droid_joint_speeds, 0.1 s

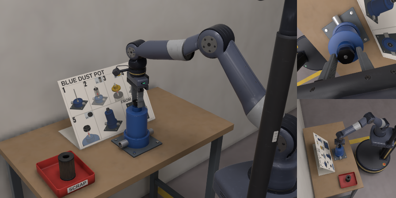R joints -36 50 52 0 78 118, 534 341 200, -1 0 -100, 99 14 -1, 45. Torso joints 512. Camera -720 712 866, 85 -28 -45, -31 -95 2

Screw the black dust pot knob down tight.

[-0.01, 0.02, -0.03, -0.01, 0.03, -2.04, 0.59, 0.000]
